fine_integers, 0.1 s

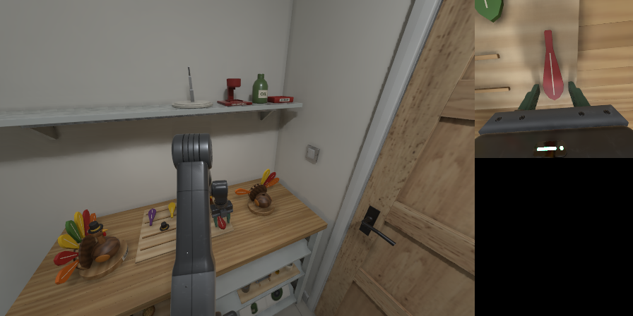R 534 -195 888, 0 1 -100, 1 -100 -1, 58. Base. Camera -82 -36 1569, 84 -34 -42, -37 -93 0
53435,-19454,88767,-31365,-134,1,5776,0,0,0

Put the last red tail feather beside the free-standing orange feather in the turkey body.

53432,-19470,88088,-31372,-136,-15,5775,15,15,-3
